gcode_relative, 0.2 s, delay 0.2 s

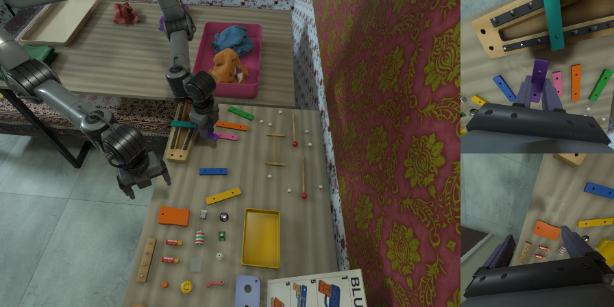R 533 32 945, 0 0 -100, 0 100 0, 94. L 371 264 886, 0 1 -100, -53 85 1, 24. Base. Camera 929 107 1618, -50 22 -84, 41 91 0

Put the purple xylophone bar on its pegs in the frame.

T2 G91 G1 X-11.3 Y-22.3 Z0.5 A-0.5 B-0.2 C7.1 S0.2
